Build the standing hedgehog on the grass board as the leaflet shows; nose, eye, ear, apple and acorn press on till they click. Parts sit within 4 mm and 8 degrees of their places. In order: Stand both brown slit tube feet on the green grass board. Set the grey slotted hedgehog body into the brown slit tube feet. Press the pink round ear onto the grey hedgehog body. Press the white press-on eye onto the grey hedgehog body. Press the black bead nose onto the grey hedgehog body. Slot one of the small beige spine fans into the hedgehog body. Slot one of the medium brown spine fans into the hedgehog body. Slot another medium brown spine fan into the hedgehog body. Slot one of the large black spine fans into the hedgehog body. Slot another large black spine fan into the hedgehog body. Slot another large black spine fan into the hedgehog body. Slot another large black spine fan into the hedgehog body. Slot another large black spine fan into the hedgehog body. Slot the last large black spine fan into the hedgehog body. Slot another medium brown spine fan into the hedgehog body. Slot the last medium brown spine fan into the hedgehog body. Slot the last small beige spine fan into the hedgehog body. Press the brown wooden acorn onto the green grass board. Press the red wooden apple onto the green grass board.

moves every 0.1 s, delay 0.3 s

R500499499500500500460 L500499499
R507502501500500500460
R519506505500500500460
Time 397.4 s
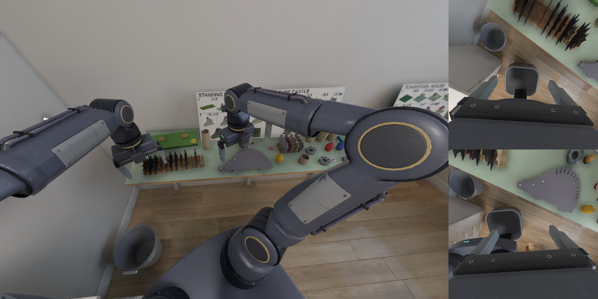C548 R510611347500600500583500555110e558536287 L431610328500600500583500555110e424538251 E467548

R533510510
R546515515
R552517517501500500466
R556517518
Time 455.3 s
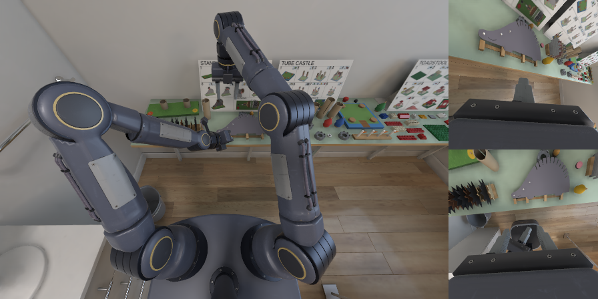C555 R502595384500600500600500500058e532555314 L507638363554565553580441492000e433544301 E500554

L494495491497507508500
L491493488496510512500
R501499498 L487491484495513517500
L484489482493516519500
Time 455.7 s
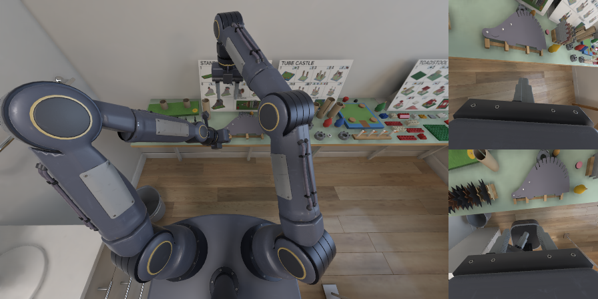C555 R502595384500600500600500500058e532555314 L504635359550575543586452484000e435538292 E500554

L483489480491517521500
L483489481491518521500
L484489481491518521500
L484490481491517520500
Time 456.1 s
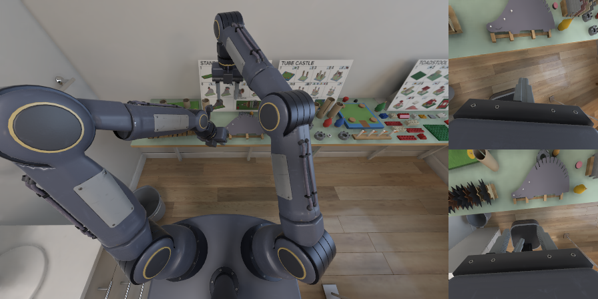C555 R502595384500600500600500500058e532555314 L497631352536589527591472469000e439534285 E500554

L486490483491516518500
L489492487492513514500
L493495491495508510500
L497498495498504505500
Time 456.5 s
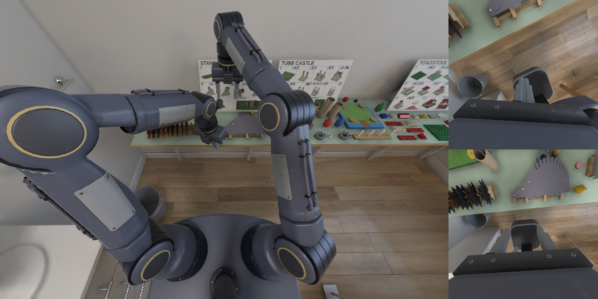C555 R502595384500600500600500500058e532555314 L490627344512599508585494447000e442533283 E500554

hold
hold
hold
hold
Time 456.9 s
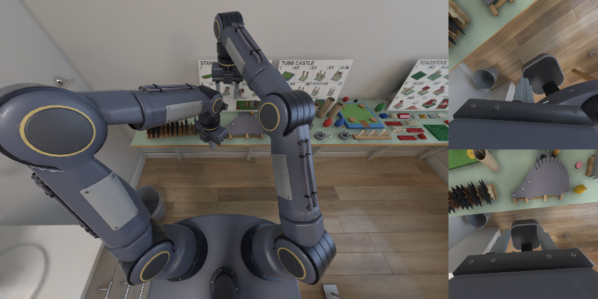C555 R502595384500600500600500500058e532555314 L487625342500600501579500439000e444533284 E500554

B507501497
L500499499 B518503493
B531506488
B542508484
B551509480
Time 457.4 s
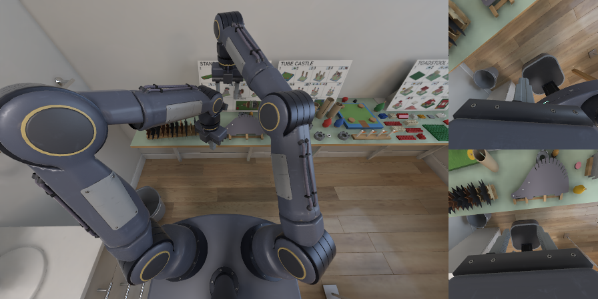C554 R502594384500600500600500500058e532555314 L487625342500600501579500439000e444534284 E500555

B557509477
B561510475
B560510477
B558510477
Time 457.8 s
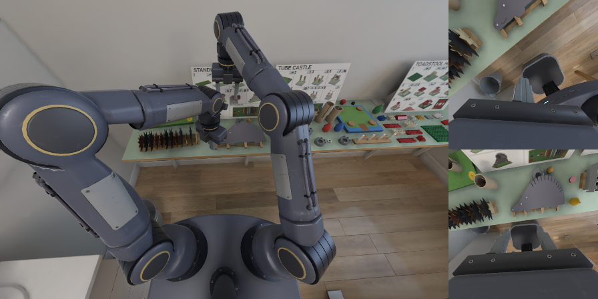C555 R502595384500600500600500500058e532555312 L487625342500600501579500439000e444534281 E500554

B553509479
B545508482
B534506487
B522504491
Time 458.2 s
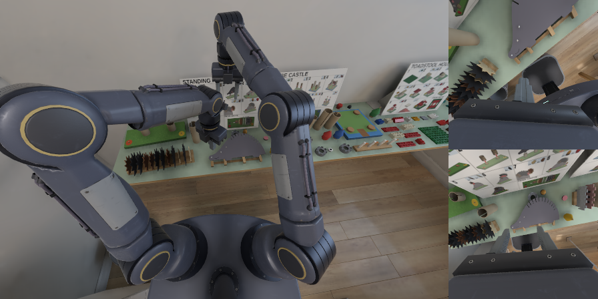C555 R502595384500600500600500500058e532555311 L487625341500600500579500439000e444533280 E500554

hold
hold
hold
hold
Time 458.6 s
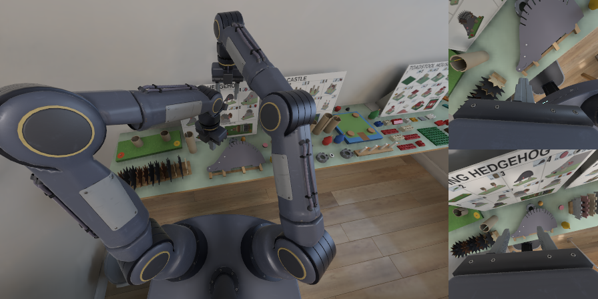C555 R502595383500600500600500500058e533554312 L487625341500600501579500439000e444533282 E500554

hold
hold
hold
R511499498 L505510499500500500540
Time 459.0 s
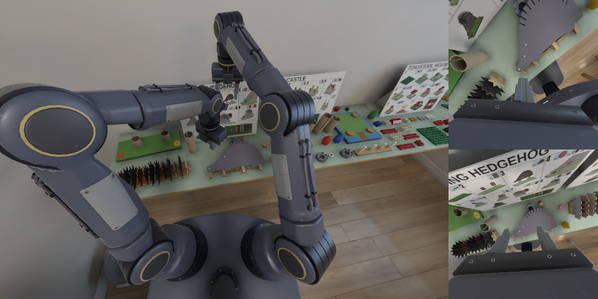C555 R502595384500600500600500500058e532555314 L487625342500600501579500439000e444533284 E500554

R522499498 L510522500500500500540
R533499498 L516535501500500500540
R536500497 L519544501500500500540
R531500497 L518547501500500500540
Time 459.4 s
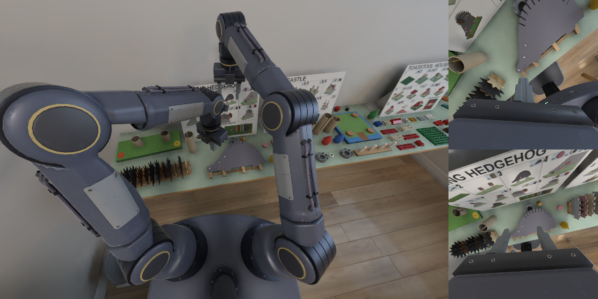C555 R505595384500600500600500500058e534554314 L489628342500600500579500439000e445534285 E500554

R522499497 L514544500500500500540
R511498498 L507534499500500500540
L502521500501500500540
R499499498 L500511500501500500536
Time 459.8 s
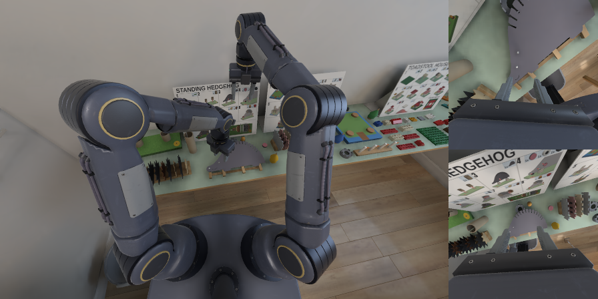C555 R518595383499600500600501500058e542549310 L496647343500600500579500439052e454539295 E500554

hold
hold
hold
L500509499
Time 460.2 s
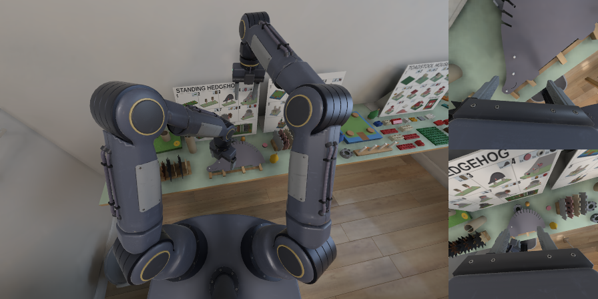C555 R520595383500600500600500500058e544548309 L497656343500600500579500439109e459543301 E500554

L500518500
L500521499500499500500
L501519498
L501517498
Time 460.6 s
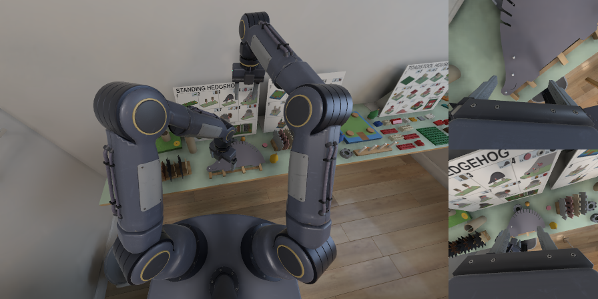C555 R520595383500600500600500500058e544548309 L497658343500600500579500439110e460543301 E500554

L500513499
L500508499
hold
hold
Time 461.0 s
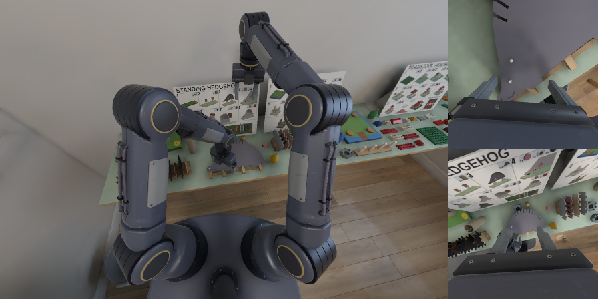C555 R520595383500600500600500500058e544548309 L498667343500600500580500440110e463547306 E500554

L499499500500500500460
L499499500500500500460
L500499499500500499460
hold
L500499499500500500460
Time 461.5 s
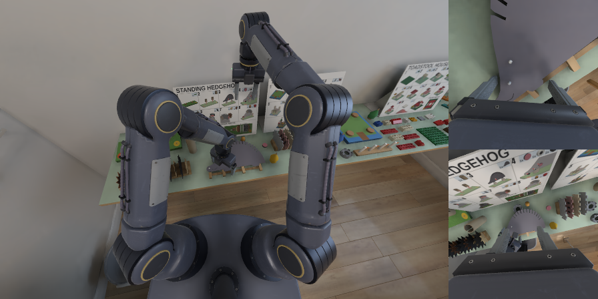C555 R520595383500600500600500500058e544548309 L497668343500600500580500440110e464548307 E500554

L500499499500500500460
L500500499500500500490
L500500499500500500490
L500499499500500500490
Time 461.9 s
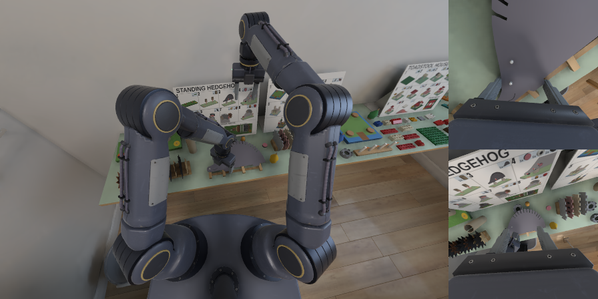C555 R520595383500600500600500500058e544548309 L497668343500600500580500440087e464548307 E500554

hold
hold
hold
hold
L500487500
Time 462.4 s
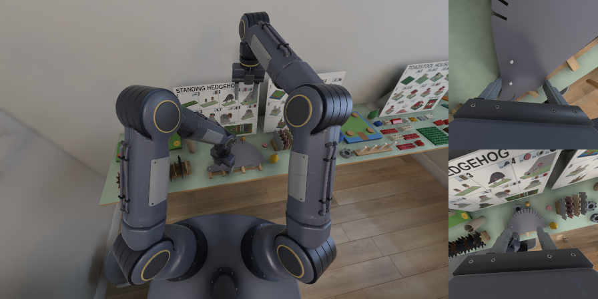C555 R520595383500600500600500500058e544548309 L497668343500600500580500440086e464548307 E500554

R500499498500499500497 L499474500501501500500
R497495493500494503508 L495466502504504499500
R495489488500489506500 L491463505508508498500
R494484483499484509497 L485462509514513497500
R493481479498480512500 L480462511518517496500
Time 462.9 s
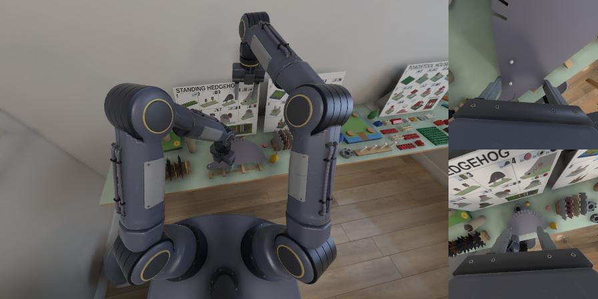C555 R520595382499600500600501502058e544548309 L497661343500600501579500439086e462545304 E500554

R494482481499482511500 L480463511519518496500
R495487485500486509500 L482466511517516497500
R496491489500490506500 L487476508513512499500
R497493492500493504497 L492485505509507500500
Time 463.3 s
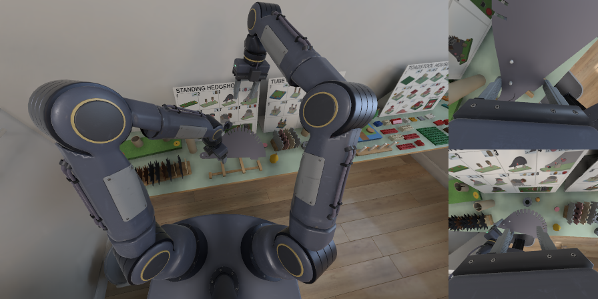C555 R517588375485599496595516527056e550544305 L490644347508597522564512424086e449536291 E500554

R497492491500491506500 L493487504508506500500
R496488487501487509497 L491483504509507500500
R495486484502486510500 L487476507513510500500
R495487485502487509497 L483471509517513501500
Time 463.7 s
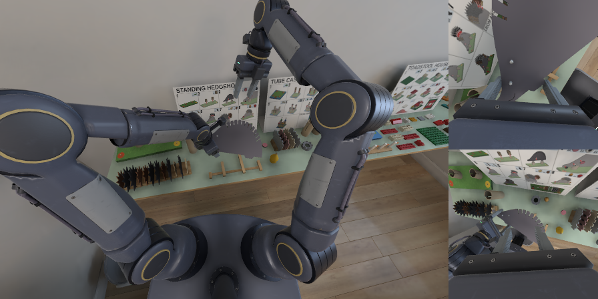C555 R515584371477597493588524541049e554543302 L485635351514592538552525418086e439533281 E500554

R497491489501491506500 L485474508515511501500
R498493491501493505497 L489481506511507501500
R497491490502492506500 L492486505509505501500
R496487487503489508497 L493485504509505501500
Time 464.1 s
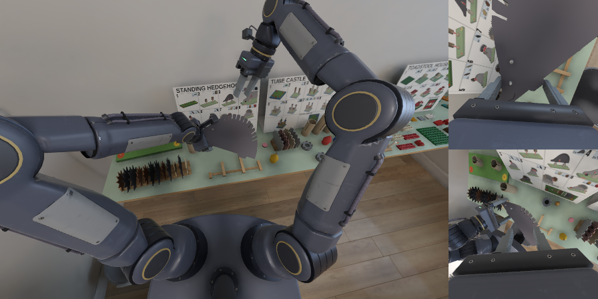C555 R514579366466593490575534557043e558541299 L479624355521582553537543418086e431532272 E500554

R495485485504487510500 L488477505513508502500
R495486485503488510497 L482469508518511504500
R497489489503491507500 L479463510522512505500
R497494492502494504497 L480462509523511505500
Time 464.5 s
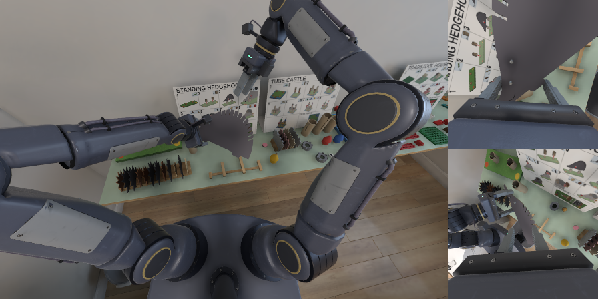C555 R512574361458590488562539568037e562540297 L475617357525574562529555422086e426532265 E500554

R494497491502493506500 L484469507518508504500
R490498488503491508497 L489478505512506503500
R489505489503493506500 L495488502506503502500
R488513492501496502497 L498495500
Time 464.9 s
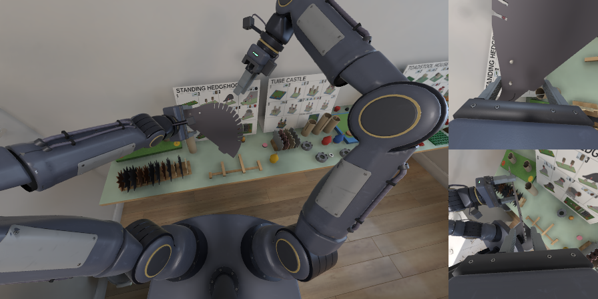C555 R510571357450586485548541577031e565539294 L466602361532554578512579440086e420533254 E500554

R492510495500499501500
R497503498500500500497 L500500499500501499500
R501499498
hold
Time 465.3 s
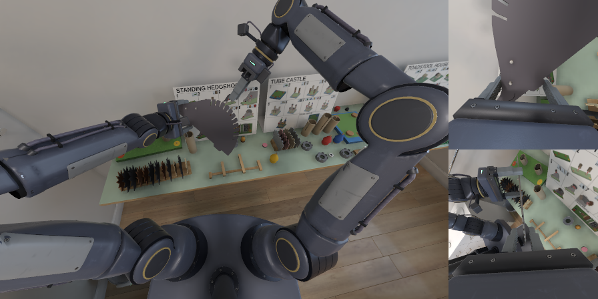C555 R505574353446582483538542582025e567538292 L464598363533548581508584447086e418534251 E500554

hold
L500499499
hold
R500499500500500501503
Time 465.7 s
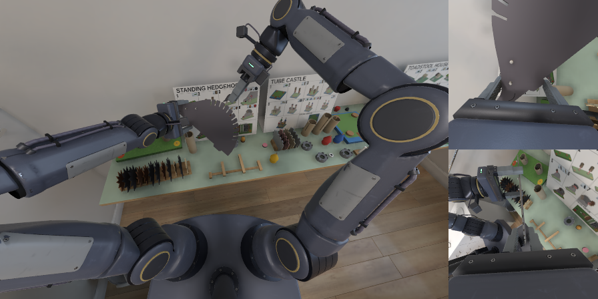C555 R505574353446582483538542582022e567538292 L464598363534548581508584447086e418534251 E500554

hold
hold
hold
R501500499500500500497
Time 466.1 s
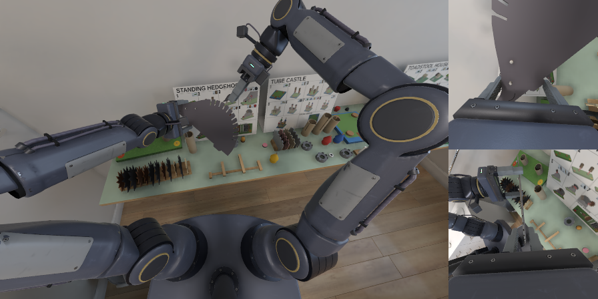C555 R505574353445582483538542582022e567538292 L464598363534548581508584447086e417534251 E500554

hold
hold
R500499499501500500496
hold
